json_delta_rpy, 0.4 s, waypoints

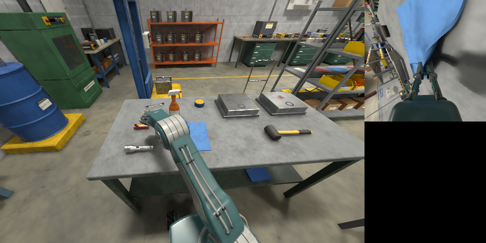R 571 118 46, -10 -80 -60, 7 59 -80, 3. Base. Head -8 42. Camera 25 145 629, 73 -10 -67, -14 -99 0

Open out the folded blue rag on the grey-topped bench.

{"arm": {"position": {"x": 2.4, "y": 17.5, "z": -6.7}, "rotation": {"roll": 1.7, "pitch": -0.2, "yaw": 0.0}, "grip": 0.00}, "base": {"forward": 0.0, "left": 0.1, "turn_left": 0.0}}
